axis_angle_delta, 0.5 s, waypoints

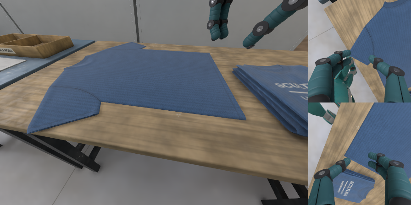R 442 -22 184, 1 0 -100, 68 74 0, 41, tips 0 -31 145, 12 28 146, -12 28 146. L 267 419 217, 4 3 -100, 96 -28 3, 42, tips 0 31 146, 12 -29 147, -12 -29 147. Base. Head 22 45. Camera 184 30 228, 66 27 -71, 37 -93 0

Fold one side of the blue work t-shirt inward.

right position: 0.5 -4.4 -7.4; rotation: 0.00 0.01 -1.00 19.8; gripper: 4.5; thumb: 0.0 -0.1 0.0; index: 0.0 0.2 0.0; middle: 0.0 0.2 0.0
left position: -2.0 -3.8 -9.2; rotation: -0.05 0.00 1.00 34.6; gripper: 4.5; thumb: 0.0 0.1 0.0; index: 0.0 -0.2 0.0; middle: 0.0 -0.2 0.0
base: 0.0 0.0 0.0
